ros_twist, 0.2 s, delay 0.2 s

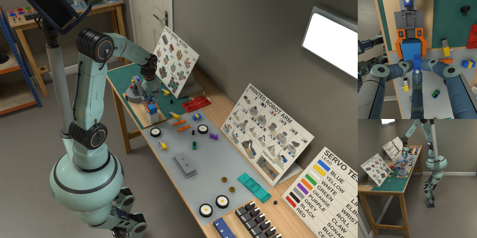R 350 175 1016, 7 3 -100, 85 -53 4, 10, tips 0 -14 146, 11 6 146, -10 6 145. Base. Camera -83 -912 2008, 34 63 -70, 88 -48 -1

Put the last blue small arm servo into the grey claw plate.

twist: {linear: {x: -0.011, y: 0.088, z: -0.066}, angular: {x: 0.01, y: 0.00, z: 0.06}}
gripper: {position: 0.000}
thumb: {thumb_x: 0.000, thumb_y: 0.000, thumb_z: 0.000}
index: {index_x: 0.006, index_y: 0.000, index_z: 0.004}
middle: {middle_x: -0.005, middle_y: 0.002, middle_z: 0.002}
cmd_vel: {linear: {x: 0.000, y: 0.000}, angular: {z: 0.00}}
